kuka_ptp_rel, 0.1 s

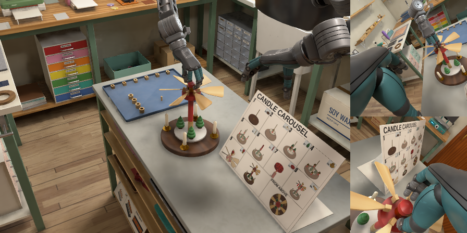R joints 83 42 -108 108 107 -42 -49, 411 -46 272, 0 0 -100, -19 98 0, 43, tips 15 18 124, 24 76 126, 7 76 126, -10 40 66. L joints 43 103 -48 120 137 -53 -62, 400 344 460, 7 -16 -98, -40 90 -18, 96, tips 15 12 123, 21 -106 124, 4 -106 125, -13 -107 122. Torso joints 684. Base. Camera 1013 968 956, -38 -72 -58, -88 47 -1

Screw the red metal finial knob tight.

R: PTP_REL {A1 -1.20, A2 -2.76, A3 1.91, A4 -4.08, A5 3.07, A6 -7.45, A7 -10.18}
R: GRIP(43.5)
